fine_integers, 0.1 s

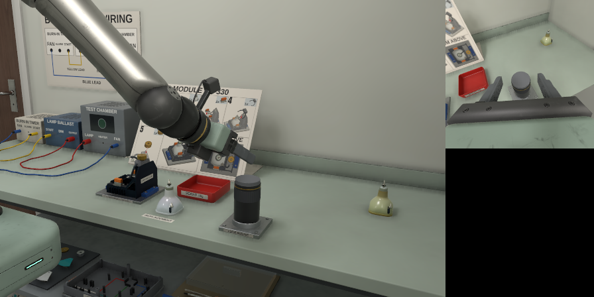R 448 385 181, 29 80 -53, 94 -34 0, 72. Base. Camera 775 -348 405, -42 87 -26, 90 44 2
44809,38455,18121,-19248,-13502,-10607,7170,0,0,0

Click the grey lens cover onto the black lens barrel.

45494,40239,15024,-19259,-13519,-10595,7673,-7,-3,0
